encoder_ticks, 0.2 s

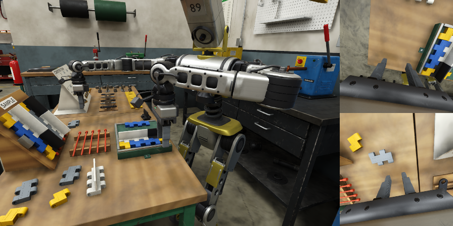R joints 82 68 -81 70 -93 91 -155, 466 -503 95, 0 0 -100, -39 -92 0, 29. L joints 92 38 -87 105 92 -94 43, 426 135 131, 0 0 -100, -42 -91 0, 52. Torso joints 408. Base. Camera 772 540 412, -64 -69 -34, -74 67 2
2986,2825,1131,2846,987,3087,282,29,3089,2486,1063,3247,3097,979,2532,52,408,0,0,2048

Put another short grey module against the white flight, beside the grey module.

2985,2817,1130,2835,986,3087,280,29,3087,2482,1062,3238,3097,979,2526,52,408,19,0,2048
